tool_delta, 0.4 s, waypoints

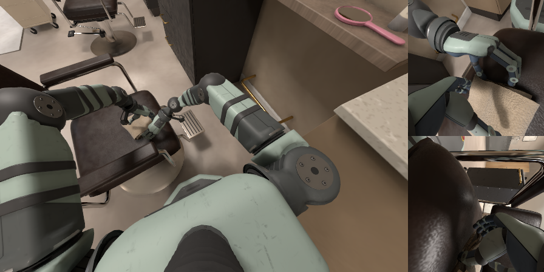R -271 617 319, -69 71 12, -30 -14 -95, 54, tips 12 6 105, 18 72 105, 3 73 105, -11 73 102. L -315 591 365, -42 90 -11, -78 -42 -47, 81, tips 13 16 100, 18 -94 102, 3 -96 102, -11 -96 99. Camera 631, 0 90 43, 100 0 0

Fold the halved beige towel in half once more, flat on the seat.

R501500501500500500501t502499500i500500500m500500500r500500500 L500514475500500500500t499500500i500499499m500500500r500500500
